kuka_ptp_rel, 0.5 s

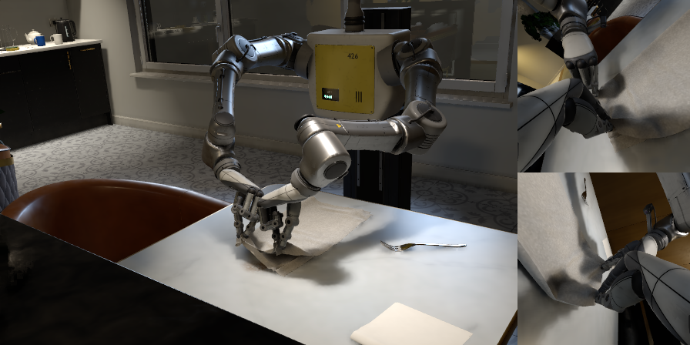R joints 101 11 -125 45 -147 -22 -131, 810 134 61, 59 21 -78, -12 98 18, 0, tips 17 43 134, 18 59 135, 7 49 68, -11 47 60. L joints 63 37 -36 57 90 -77 -68, 803 230 59, 18 -1 -98, -7 100 -2, 0, tips 17 -43 135, 20 -57 136, 7 -48 68, -11 -46 60. Torso joints 602. Camera 1631 878 588, -72 -61 -33, -62 78 -6

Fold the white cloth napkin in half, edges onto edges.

; hold
